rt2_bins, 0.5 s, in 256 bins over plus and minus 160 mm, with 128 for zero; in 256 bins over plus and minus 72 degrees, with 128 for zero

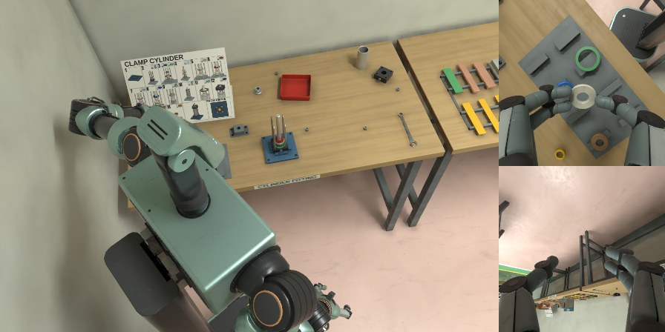R 283 -207 946, 52 12 -85, -23 97 0, 70, tips 0 -44 145, 12 43 147, -12 43 147. L 251 552 932, 18 -28 -94, -95 -29 -9, 30, tips 0 26 130, 12 -21 131, -12 -21 131. Base. Camera -69 -425 2317, 28 47 -84, 77 -63 -9

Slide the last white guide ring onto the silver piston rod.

0 128 128 128 128 128 128 114 128 128 128 128 128 128 128 128 128 181 105 153 135 136 151 225 128 128 128 128 128 128 128 128 128 128 128 128
